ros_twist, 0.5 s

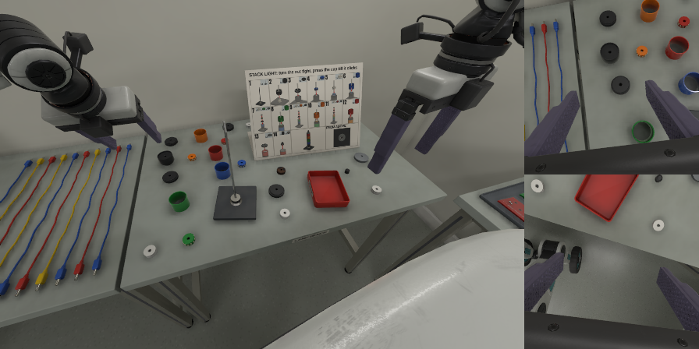R 304 -422 231, 0 0 -100, 0 -100 0, 128. L 633 74 207, 53 -10 -84, -19 -98 0, 91. Base. Head -25 46. Camera 143 -35 496, 63 -30 -72, -43 -90 0

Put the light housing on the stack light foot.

right_twist: {linear: {x: 0.000, y: 0.000, z: 0.000}, angular: {x: 0.00, y: 0.00, z: 0.00}}
right_gripper: {position: 0.128}
left_twist: {linear: {x: 0.136, y: -0.024, z: -0.126}, angular: {x: -0.06, y: -0.26, z: -0.09}}
left_gripper: {position: 0.083}
cmd_vel: {linear: {x: 0.000, y: 0.000}, angular: {z: 0.000}}
head: {pan: 0.00, tilt: 0.00}
